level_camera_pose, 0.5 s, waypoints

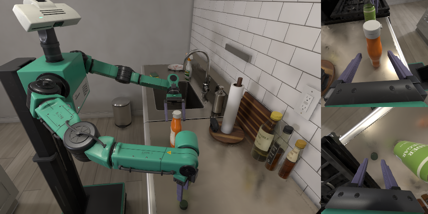R 83 587 379, 3 100 1, 52 -3 86, 39. L 81 536 756, 4 58 -81, -100 0 -5, 80. Camera 1563, 0 52 85, 100 -1 0
R521647345503600501552497586039 L520634439504558419400500495080

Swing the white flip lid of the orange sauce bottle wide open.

R502631368523594526589469533000 L521643427505558419400500494080
